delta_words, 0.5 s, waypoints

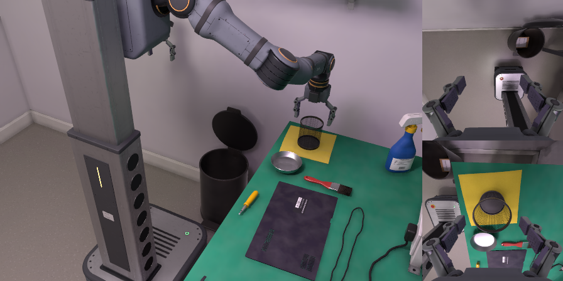R 354 849 1217, 1 100 0, 88 -1 -47, 106. L -230 844 1711, 0 100 0, 88 0 -47, 106. Camera 1706, 0 61 79, 100 1 0

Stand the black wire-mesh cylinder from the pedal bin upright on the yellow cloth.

R up 50 tipaway 0 L right 0 tipaway 0
